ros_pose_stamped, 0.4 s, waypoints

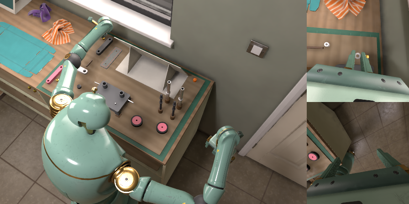R 495 -416 1015, 1 0 -100, 0 -100 0, 110. L 592 641 900, -4 57 -82, 100 8 1, 17. Base. Camera -4 -502 2248, 34 35 -88, 72 -69 0
right_pose: {position: {x: 0.4952, y: -0.4164, z: 1.0153}, orientation: {x: 1.000, y: 0.000, z: 0.004, w: 0.001}}
right_gripper: {position: 0.1100}
left_pose: {position: {x: 0.5923, y: 0.6406, z: 0.8997}, orientation: {x: -0.645, y: -0.703, z: -0.205, w: 0.218}}
left_gripper: {position: 0.0169}
base: {forward: 0.0000, left: 0.0000, turn_left: 0.000}

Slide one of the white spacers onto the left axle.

right_pose: {position: {x: 0.4982, y: -0.4160, z: 1.0575}, orientation: {x: 1.000, y: 0.000, z: 0.000, w: 0.001}}
left_pose: {position: {x: 0.5939, y: 0.6405, z: 0.9404}, orientation: {x: -0.645, y: -0.703, z: -0.202, w: 0.222}}
left_gripper: {position: 0.0003}
base: {forward: -0.0002, left: 0.0000, turn_left: 0.000}
